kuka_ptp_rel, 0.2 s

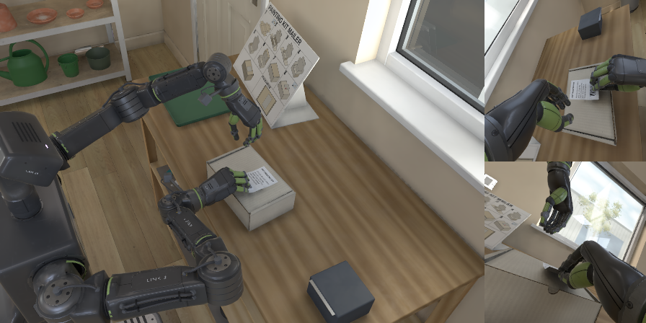R joints 96 23 -107 118 -4 -94 114, 555 -14 902, 82 11 -57, 58 -9 81, 0, tips 14 40 124, 20 50 125, 4 53 124, -13 50 120, -28 49 109. L joints 100 15 -62 53 86 -90 -13, 599 66 982, -7 9 -99, -60 80 11, 16, tips 15 -31 124, 21 -62 125, 4 -62 125, -13 -62 122, -28 -65 109. Torso joints 226. Base. Camera 138 -763 1843, 34 62 -71, 88 -47 2

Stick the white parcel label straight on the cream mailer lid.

L: PTP_REL {A1 -0.17, A2 -1.18, A3 -0.14, A4 -0.87, A5 -0.31, A6 0.50, A7 -0.07}
